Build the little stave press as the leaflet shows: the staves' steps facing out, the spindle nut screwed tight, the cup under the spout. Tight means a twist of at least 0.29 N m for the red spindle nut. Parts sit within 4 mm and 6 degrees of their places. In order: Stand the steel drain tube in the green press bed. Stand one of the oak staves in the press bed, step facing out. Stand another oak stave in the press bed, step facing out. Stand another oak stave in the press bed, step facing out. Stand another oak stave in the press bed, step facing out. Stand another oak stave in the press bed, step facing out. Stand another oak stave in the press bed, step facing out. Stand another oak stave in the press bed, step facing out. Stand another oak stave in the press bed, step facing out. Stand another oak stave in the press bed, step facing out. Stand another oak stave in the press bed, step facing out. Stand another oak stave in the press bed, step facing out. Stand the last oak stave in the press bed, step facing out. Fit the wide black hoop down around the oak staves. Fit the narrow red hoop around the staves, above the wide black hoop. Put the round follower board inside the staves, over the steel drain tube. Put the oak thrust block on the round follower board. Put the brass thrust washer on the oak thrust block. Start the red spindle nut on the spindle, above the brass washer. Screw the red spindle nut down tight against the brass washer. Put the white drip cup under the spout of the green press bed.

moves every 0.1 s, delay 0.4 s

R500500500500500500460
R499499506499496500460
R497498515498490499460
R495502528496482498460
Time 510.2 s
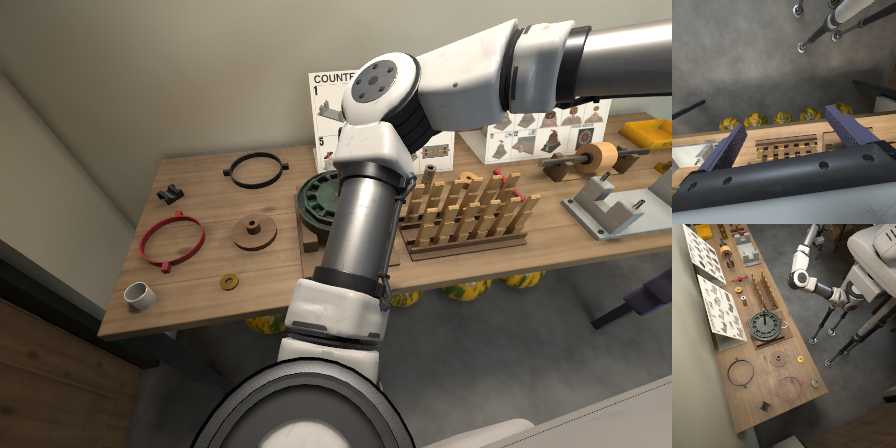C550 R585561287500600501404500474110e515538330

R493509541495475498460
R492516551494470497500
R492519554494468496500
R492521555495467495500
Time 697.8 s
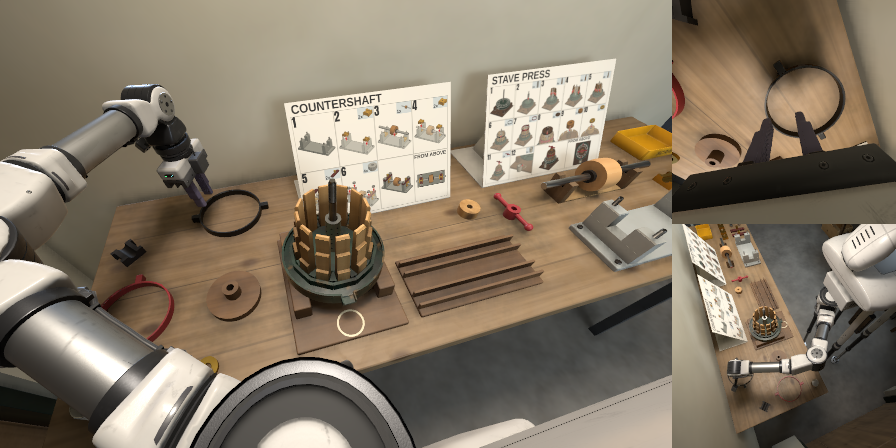C550 R417619376509600499501501600032e415553286

hold
R500500500
hold
R500501500
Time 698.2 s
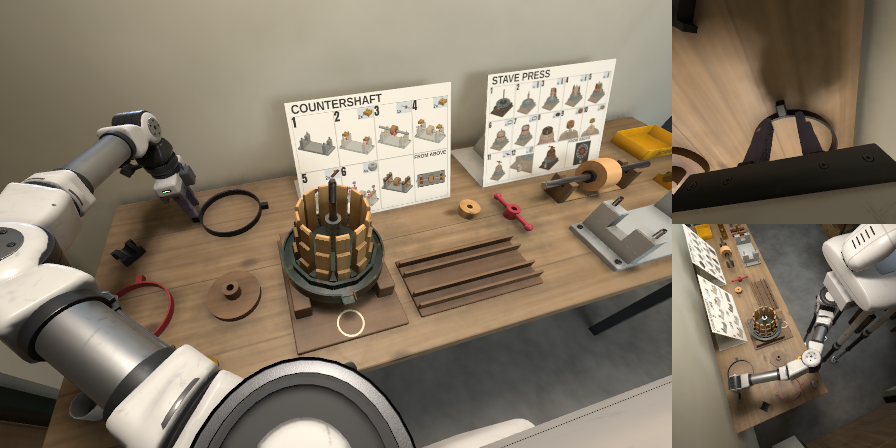C550 R406631379510600501474501597032e415562290

R498507498
R496514497502501500500
R497518497
R499516499
R500510500
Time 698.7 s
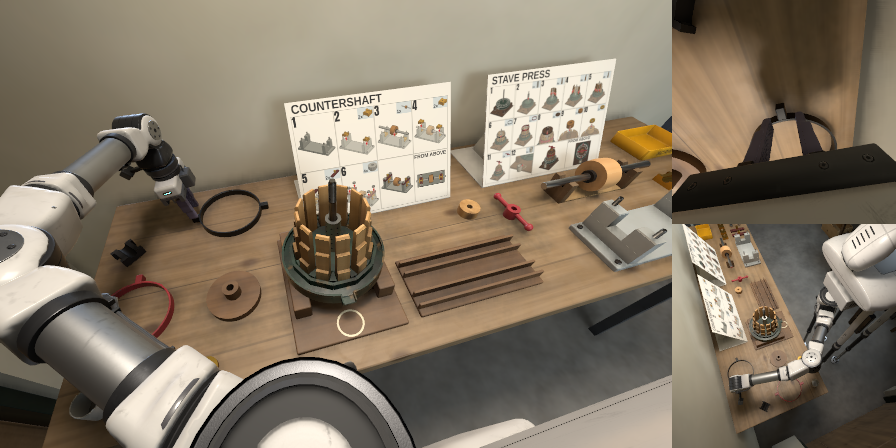C550 R406632379509600502473501596032e414562290

hold
hold
R500500500500500500468
hold
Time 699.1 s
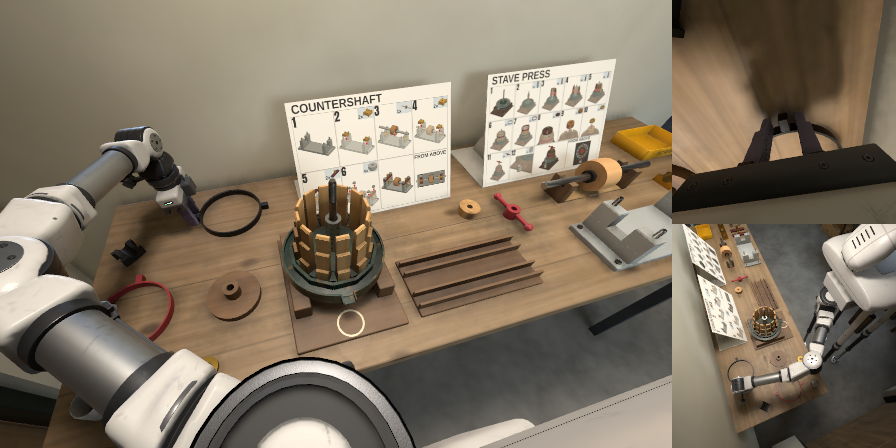C550 R405638378509599504474499597032e413565288

hold
hold
hold
hold
hold
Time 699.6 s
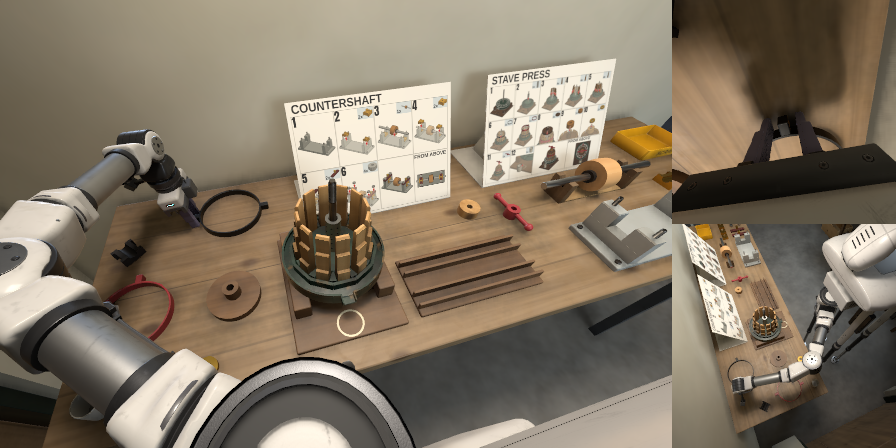C550 R405639378509599504474499597030e413566288

hold
R500488500
R503474500500502500500
R512460500500510499500
R523452499501518498500
R530448498501523498500
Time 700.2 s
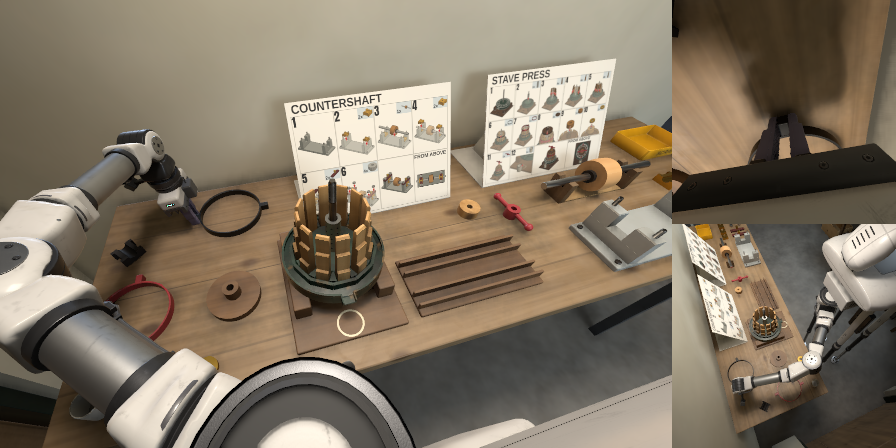C550 R405639378510599503474499597014e413566289

R532446498500525498500
R533445498500527497500
R533445497500527497500
R534446496500528498500
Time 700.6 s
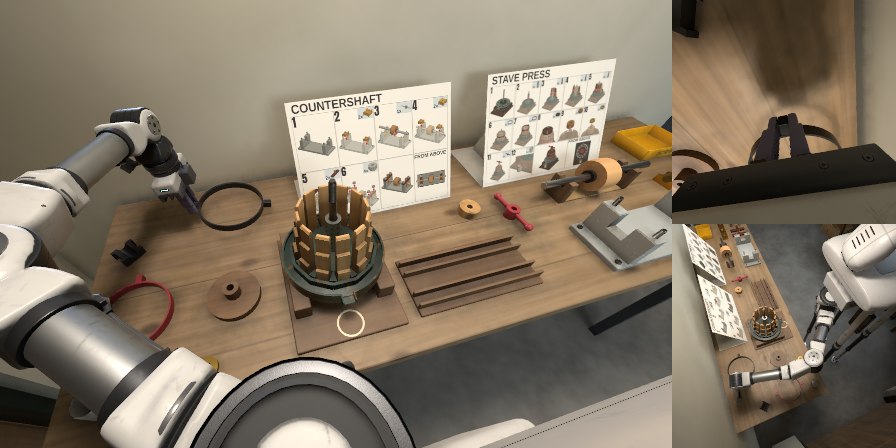C550 R410625378509600502488499599014e414558288

R535447495500529498500e510481507
R536448494499531498500e511484508
R537451492499532498500
R542455489499531498500
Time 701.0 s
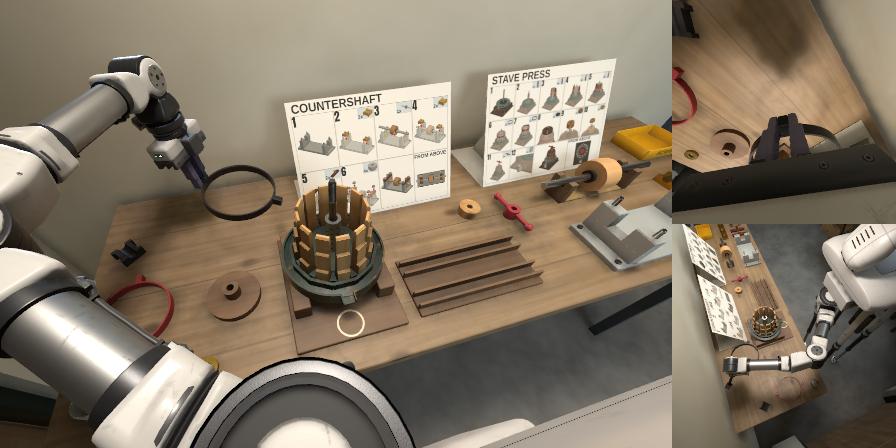C550 R423603377511599498525499597014e417548288

R546460486499528498500
R550465484499525498500
R552470484498523499500
R555478484498520499500
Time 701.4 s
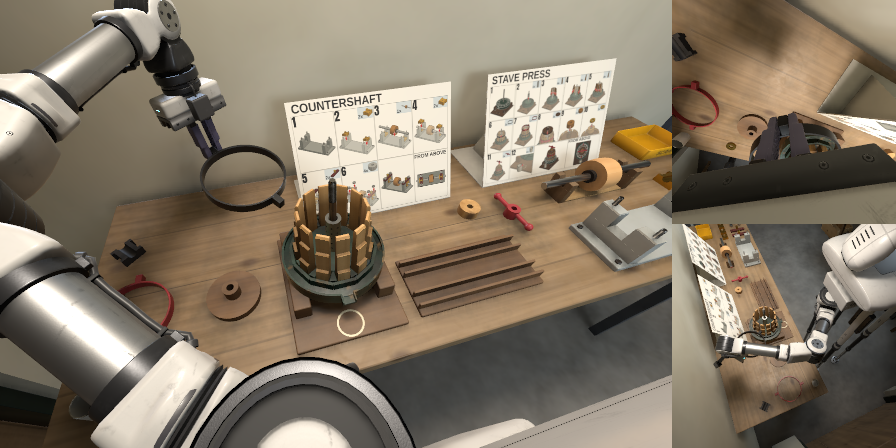C550 R438582374510599493565499576014e421540290

R558487484498518499500
R557504488499514499500
R556521491499509498500
R554536494498502497500
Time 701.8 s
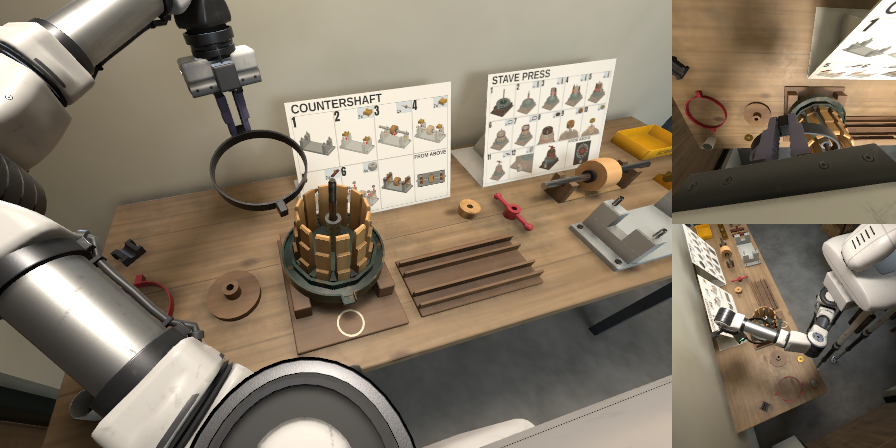C550 R455569369508599490587499550014e426533292

R544541497
R525538499
R510531500
R499498500500500500500
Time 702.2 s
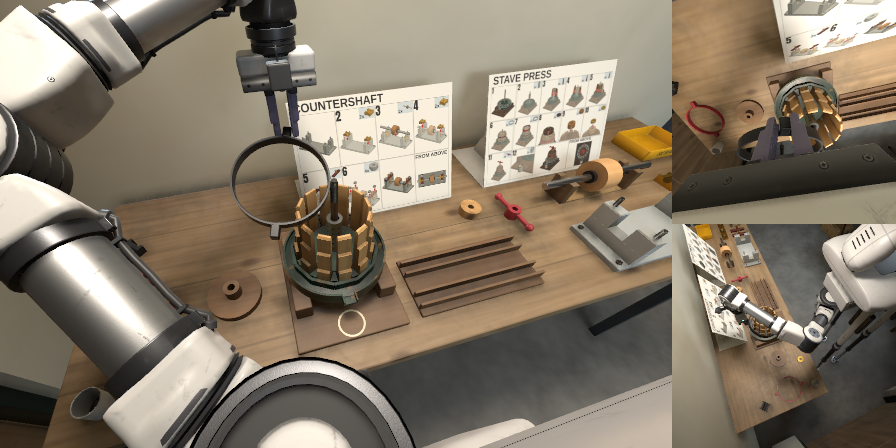C550 R477567364502599488597501526019e431531297

R498487500
hold
hold
hold
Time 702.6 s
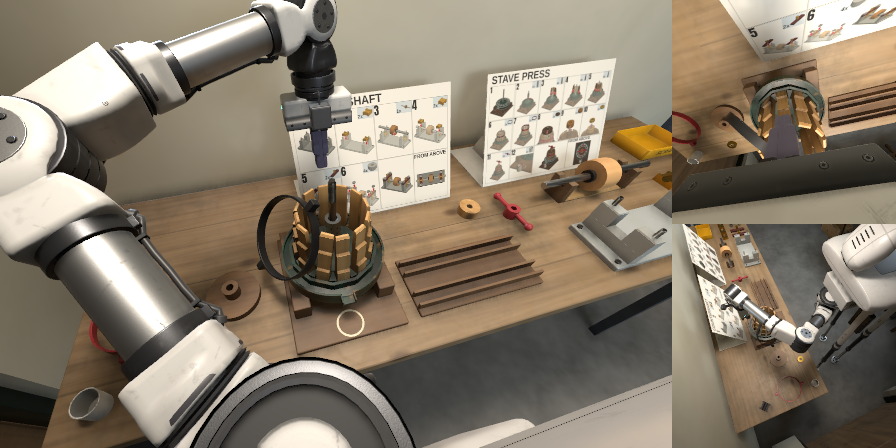C550 R492583363505599486597499526000e431536303

hold
R500487500500499500500
R497477498500496500540
R484489487501485501540e485504484
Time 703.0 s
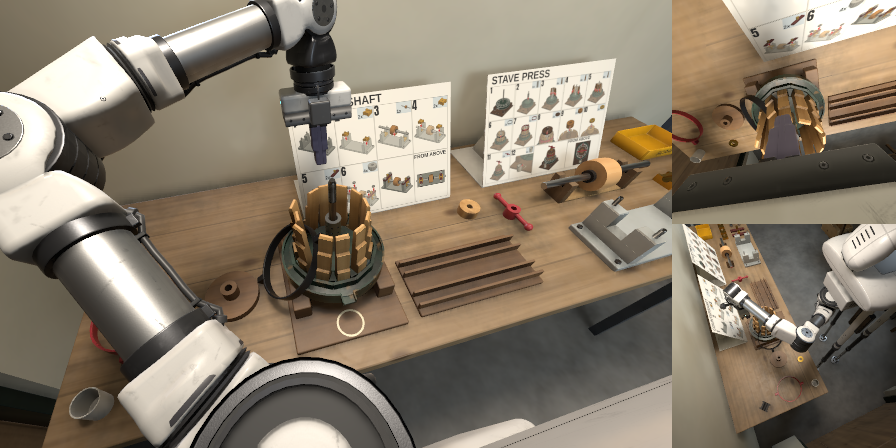C550 R491580363504599486597500525000e432535302

R469510475502473501540e468513466
R459525467503467501540e462511449
R457530465503466502540e465509442
R457532464502466502540e467520444
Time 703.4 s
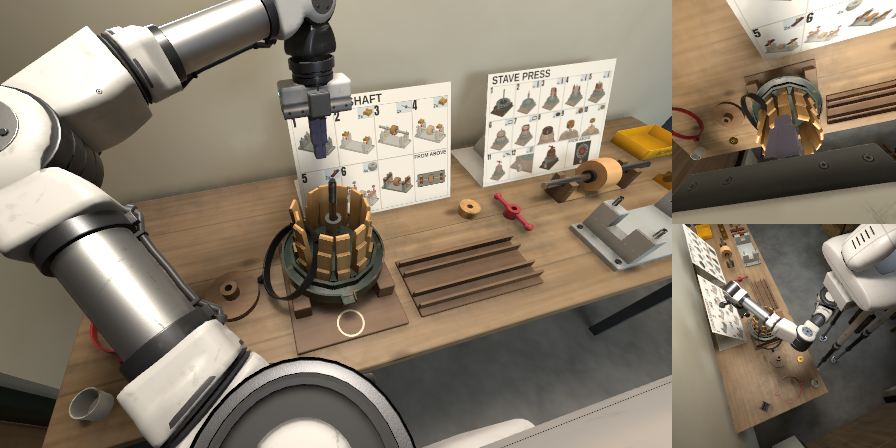C550 R491575362505599486596499527000e433533301

R457533465501466503540e472521444
R456534466501465503540
R457535466501465503538
R460538467501465503500
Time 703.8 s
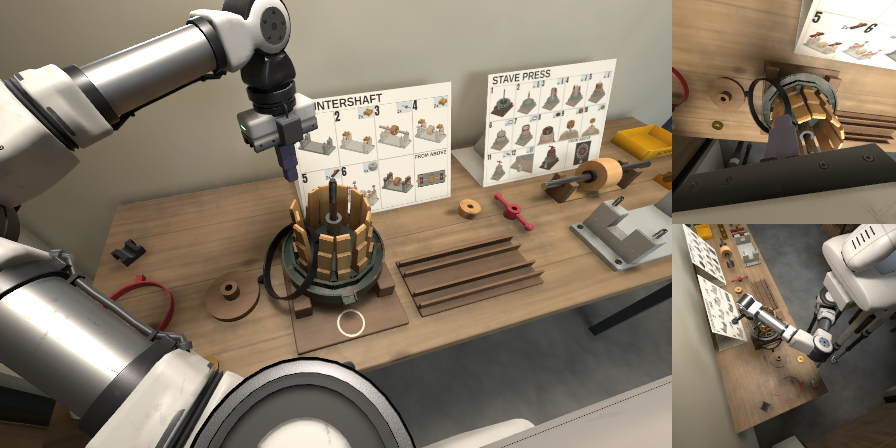C550 R478581352507599492580500560000e419537283

R463543470500466503500
R470548475499467503500
R477550481499469503500e498511478
R487543488499476503500e497511491
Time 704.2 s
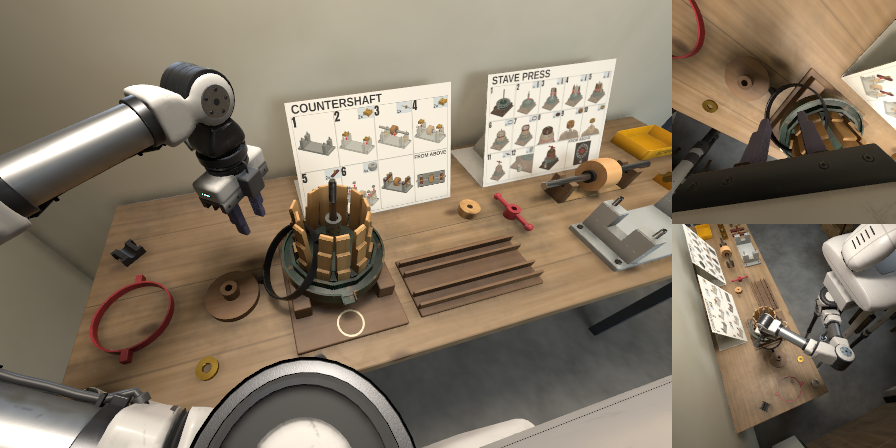C550 R460595338506600498541500591037e410544259

R494532495499484502500
R498516499500492501500
R500506500
hold
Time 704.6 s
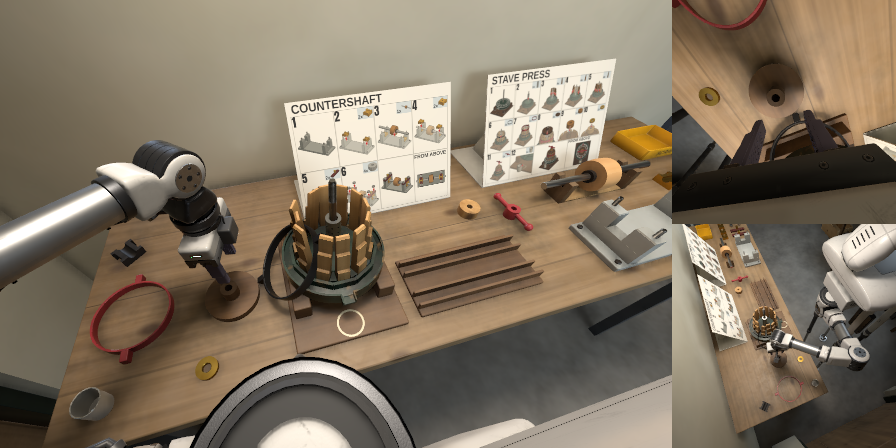C550 R445617325501600500488500599054e409547243

hold
hold
hold
R500499500
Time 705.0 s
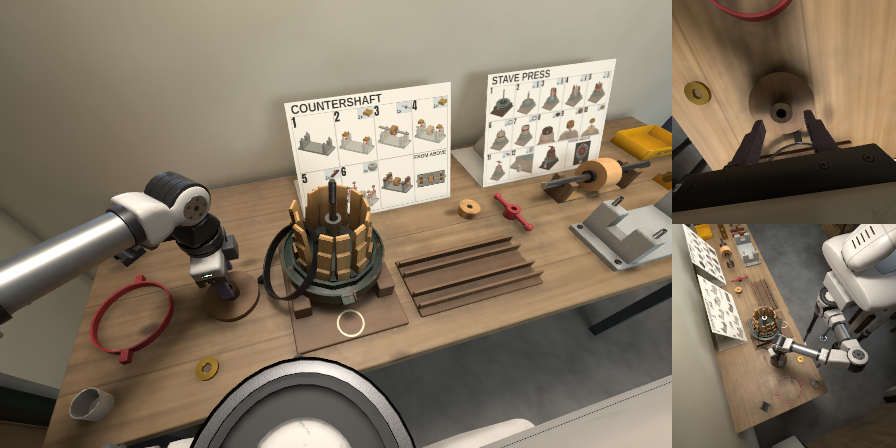C550 R443626324500600500473500596054e408550243

hold
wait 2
R498506498
R497513496
R498518496
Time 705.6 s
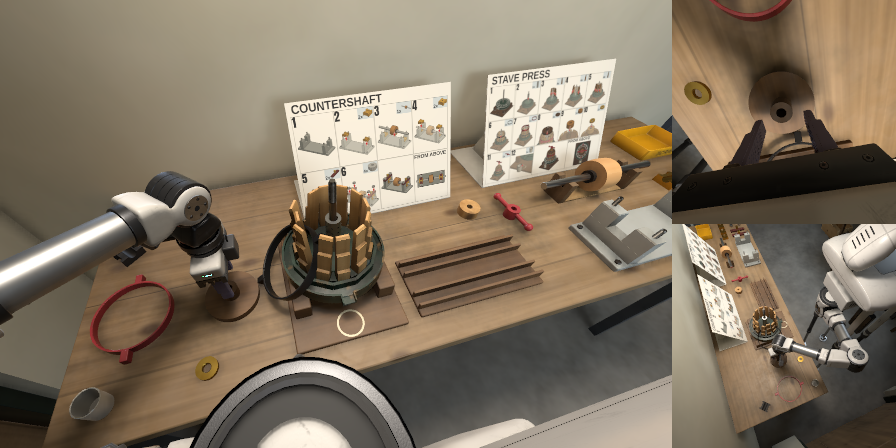C550 R443625324499600500474500596054e408550243

R499518498
R500516500
R500513500
R500507500
hold
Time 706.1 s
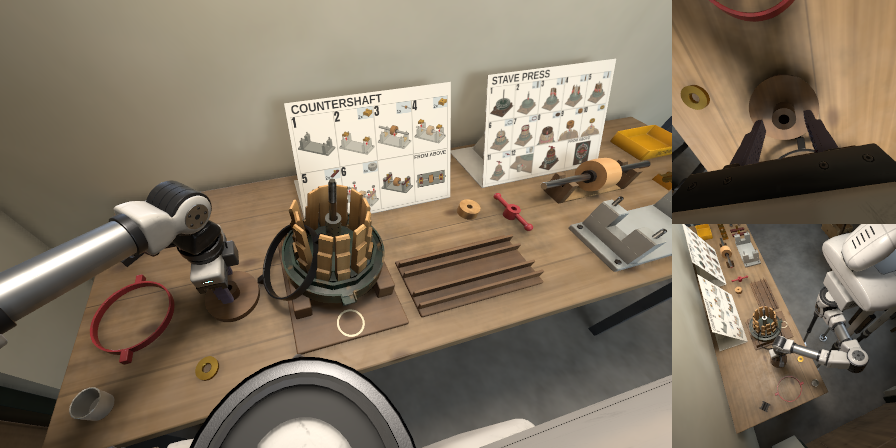C550 R442630323499600499474500596054e407552242

R500500500
R500500500500500500460
R500500500500500500460
R500500500500500500460
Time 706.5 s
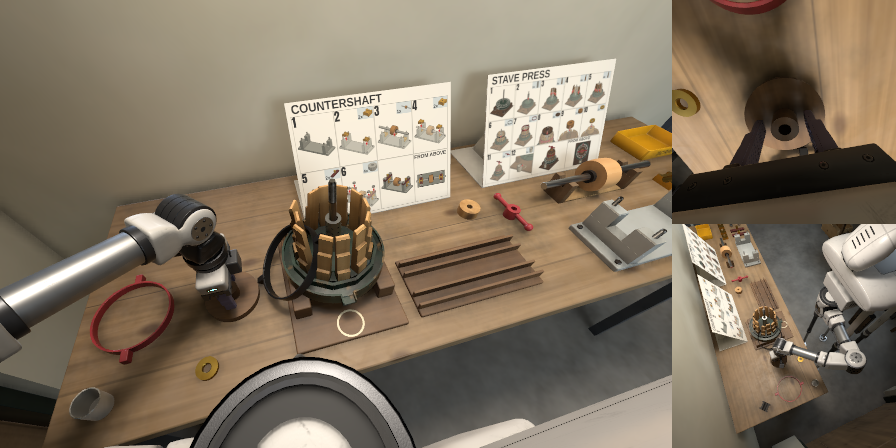C550 R442635323499600499474500596054e407554243

hold
R500500500500500500460
R500500500500500500464
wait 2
R494494500
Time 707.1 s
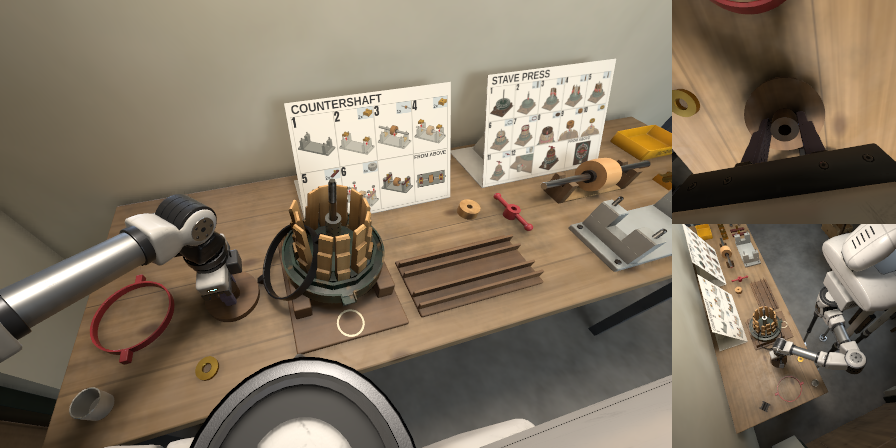C550 R442635323499600500474500596036e407554243

R488490503
R487491516
R489496532
R489499549
R488501557
R489501552
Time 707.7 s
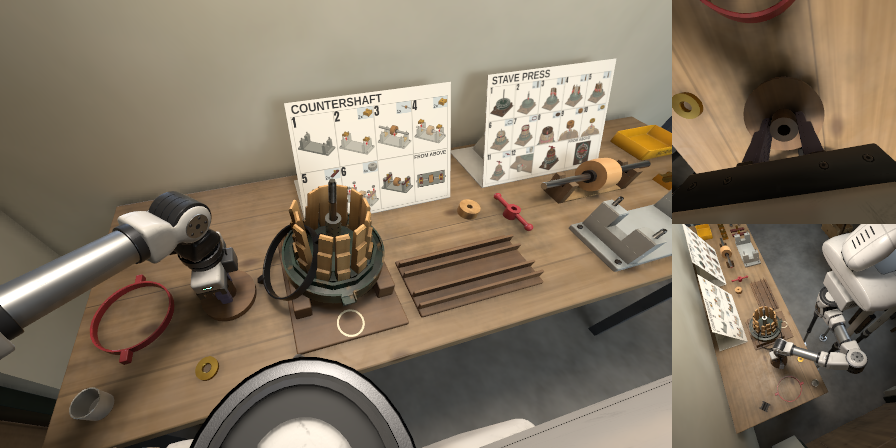C550 R440633323500600500474500596033e407554242

R491500541500500501500
R494501527
R497503516
R498507508
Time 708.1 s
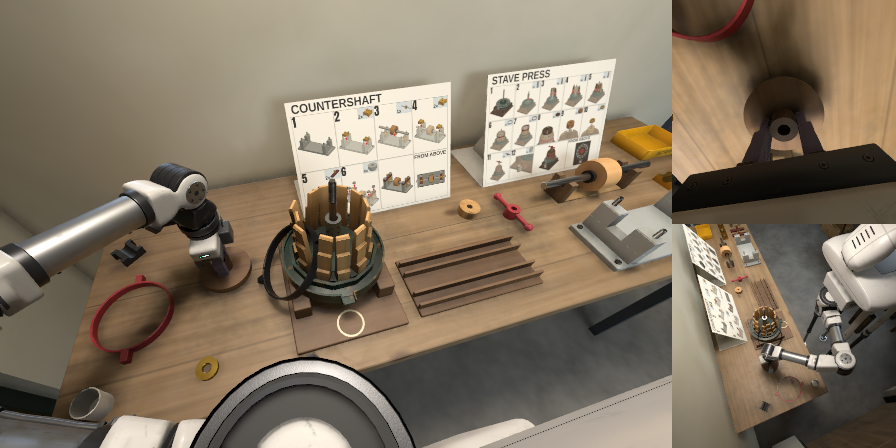C550 R436632338500600499474501596033e407555258

R499508504
R500506501
R500502500
hold
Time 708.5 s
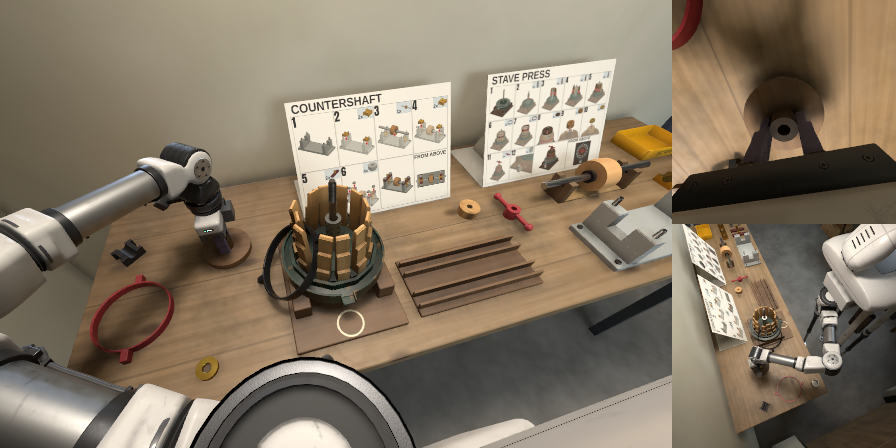C550 R433633353499600499474501596033e408557269

hold
R500500500
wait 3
R500500500500500500515
hold
hold
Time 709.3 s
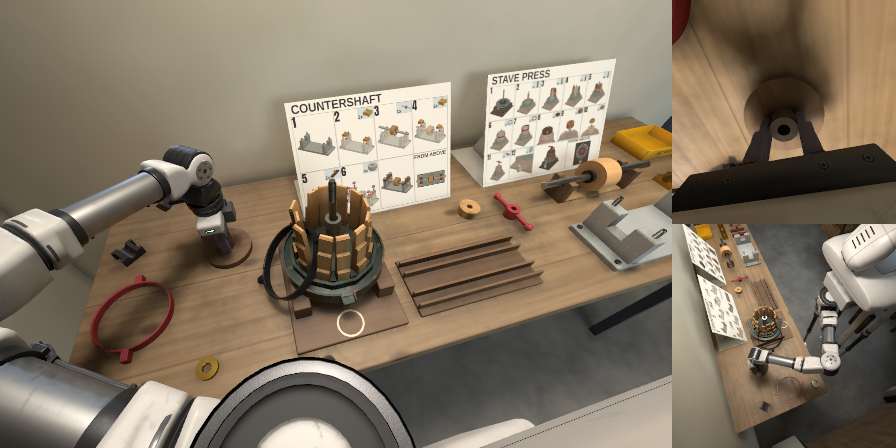C550 R432635355499600499474500596033e408558270

hold
R500497500
R500488500
R503479497501500497484
R509474491504501490500
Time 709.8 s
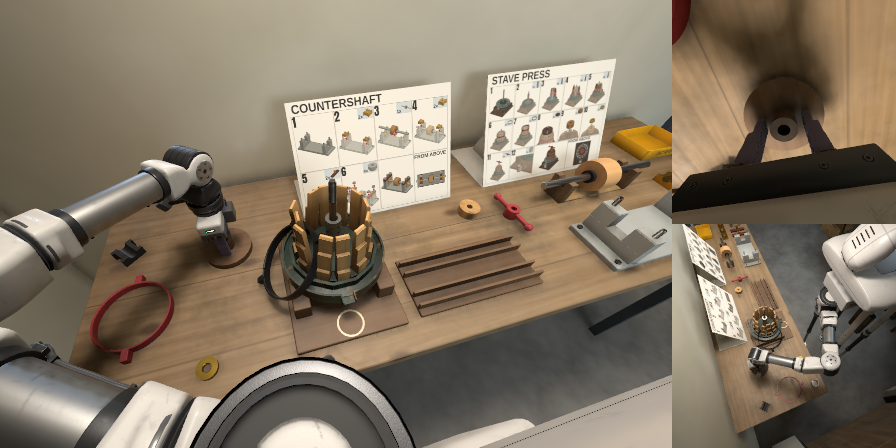C550 R432635355499600499474500596048e408558270

R515476482506503483500
R523484471508503477500
R529492464509503473500
R531497462510503471500
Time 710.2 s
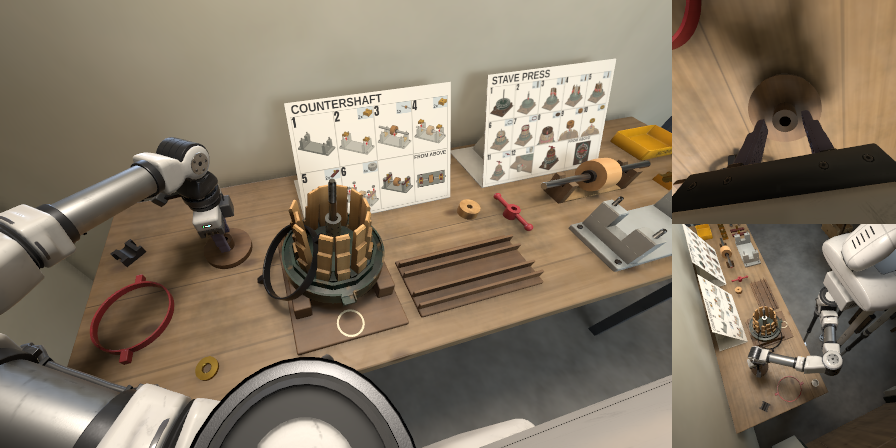C550 R433629354502600501474500597048e408556269

R529502465509503471500
R525509471508503472500e508561455
R519515479506503475500
R512517488505502481500
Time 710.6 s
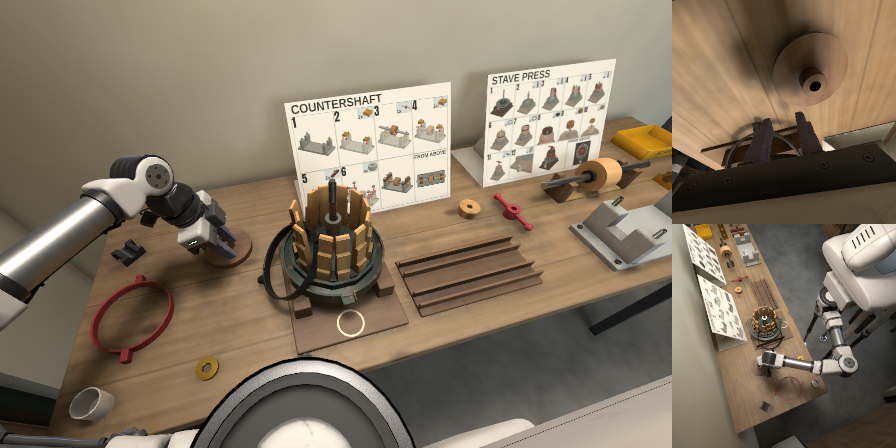C550 R443623342534593511478496597032e405564250

R506515495503501488500
hold
hold
R500500500
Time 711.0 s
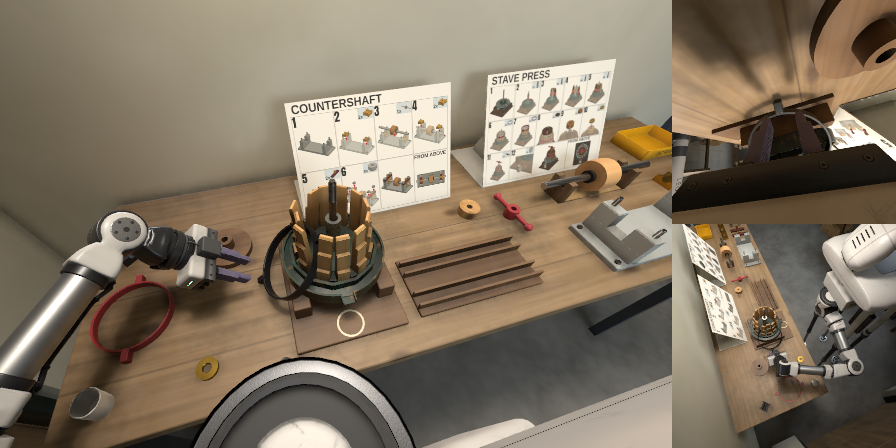C550 R452628331566573519480493598032e407587231

hold
hold
hold
R499501500
hold
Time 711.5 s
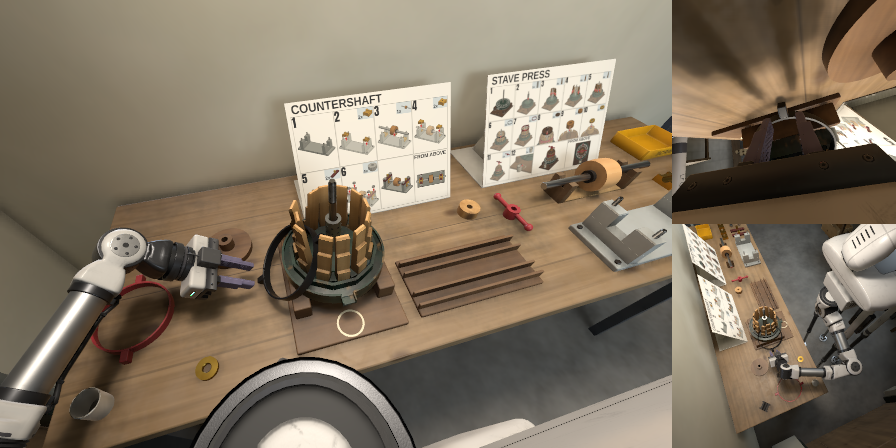C550 R453631330571567520480493598032e409594228

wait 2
R504506500
R508512501
R510513502500501499500
R510511502
R509509502
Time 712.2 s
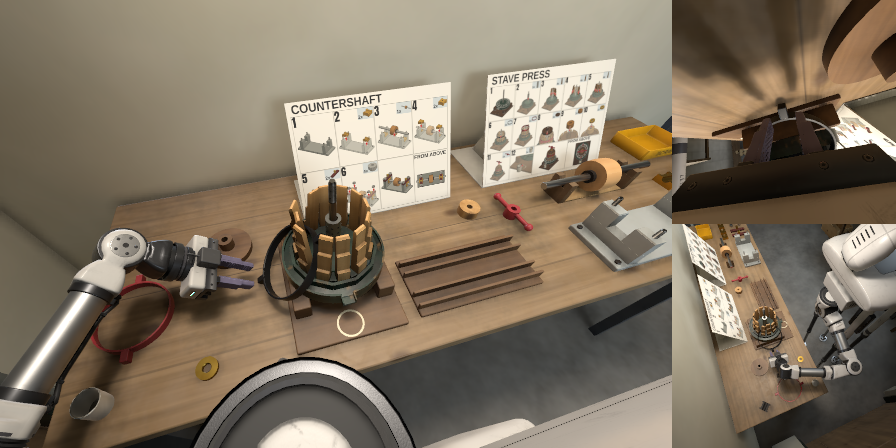C550 R453631330571568520479493598032e409594228

R508508502
hold
hold
R500500500
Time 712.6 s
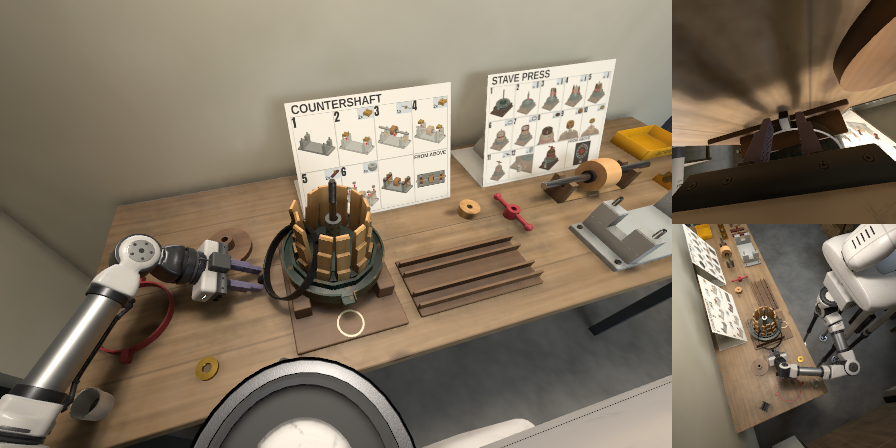C550 R457636331572567519480493598032e410597229

R500500500500500500468
hold
hold
hold
hold
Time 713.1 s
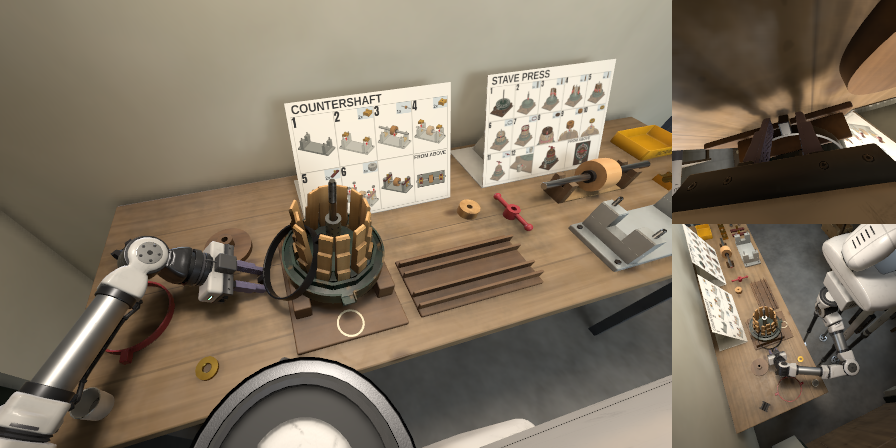C550 R459638331572567519480493598032e410598230

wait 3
R500496500
R500492500
R500489500500500500500
R500489500
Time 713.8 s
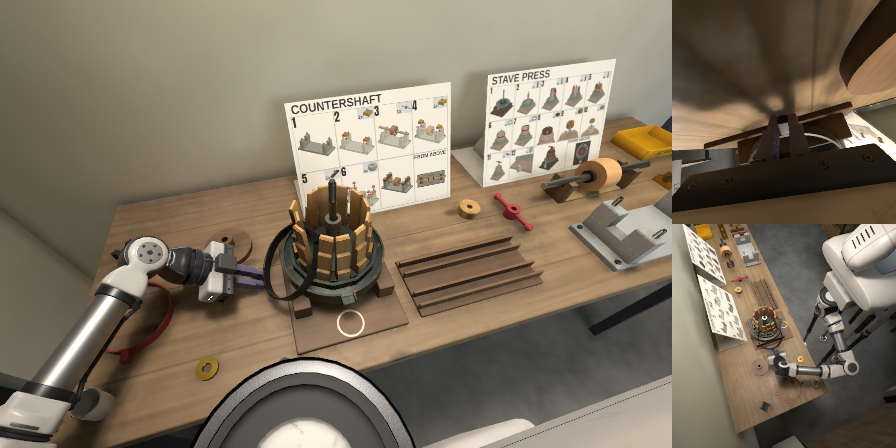C550 R459638331572567519480493598014e410598230

R500489500
R500489499
R500489499
R500489500
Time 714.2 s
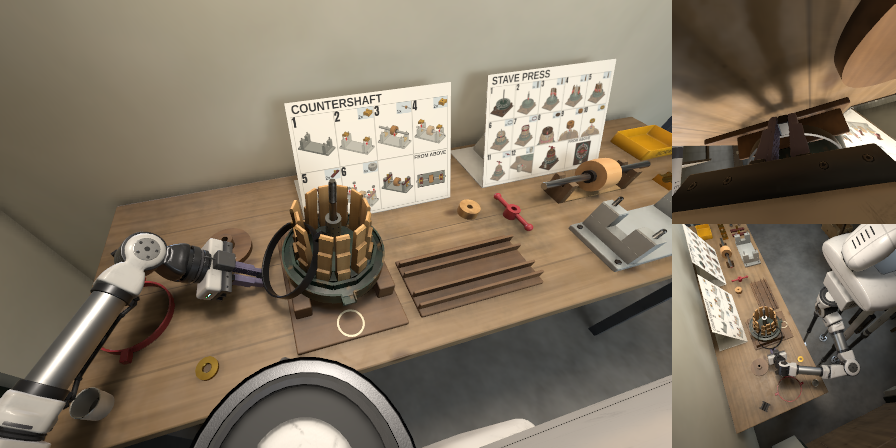C550 R458635331571568519480493598014e409596230

R500489500
R500490500
hold
hold
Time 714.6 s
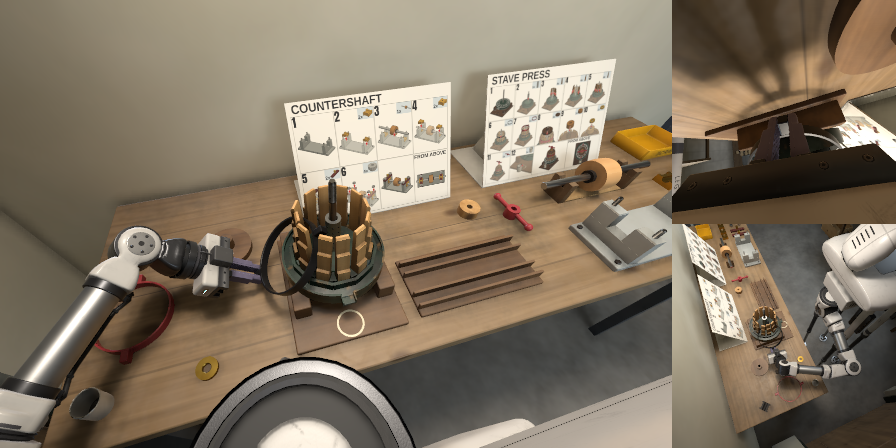C550 R458631331571568519480493598013e409594230

R500499500500500498500
hold
hold
R500493500e500501500
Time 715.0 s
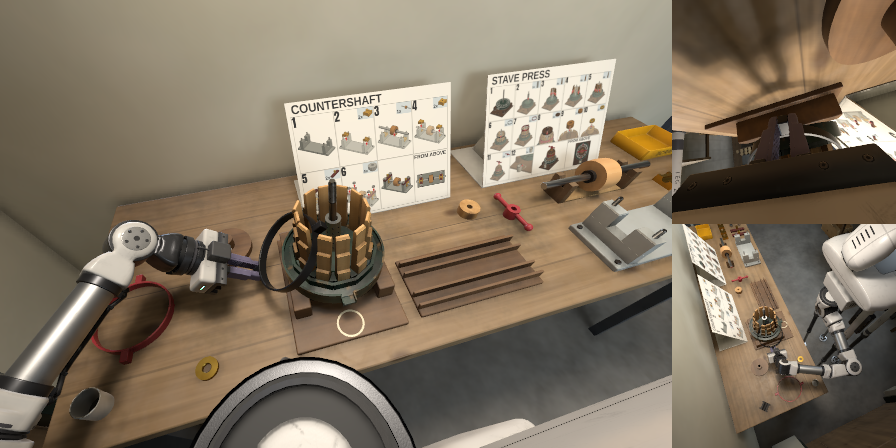C550 R458628331571568519480493598013e408592230

R500487500e500499500
R500483500e499495500
R500483500e499495500
R500484500
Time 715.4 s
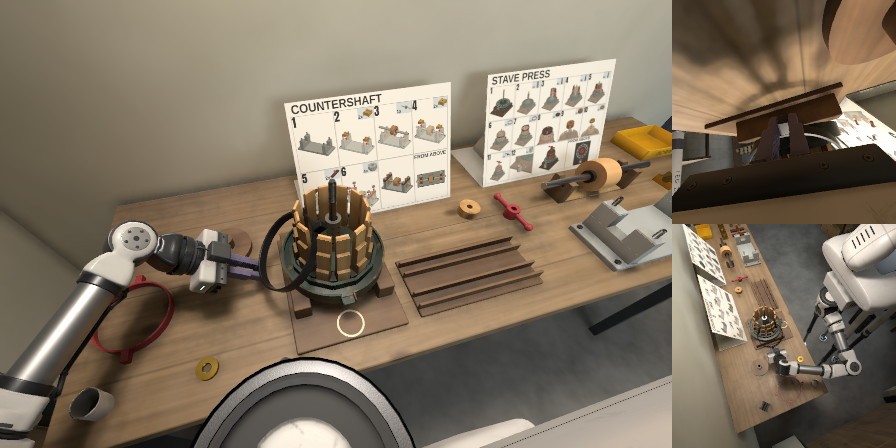C550 R458628331572567519480494598014e408592230

R500484500
R500483500
R500483500
R500483500
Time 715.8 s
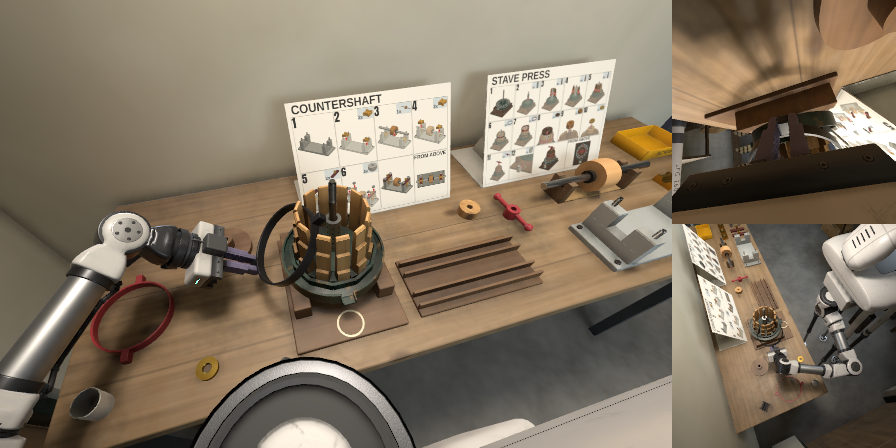C550 R458622331572567519480494598013e408590231

R500484499
R500484499
R500482500
R500478500499500499500
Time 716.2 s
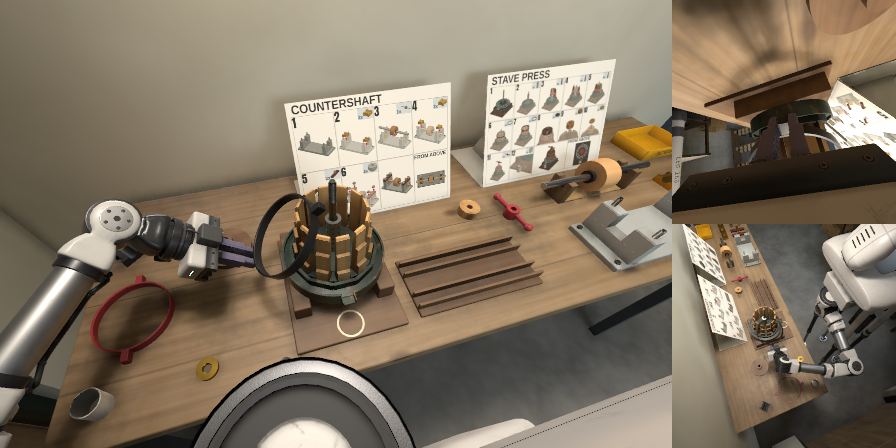C550 R458616331572567519480494598013e407587231

R500473499498500498500
R501468498498499498500
R501465499498499498500
R501465499498499498500e498483505
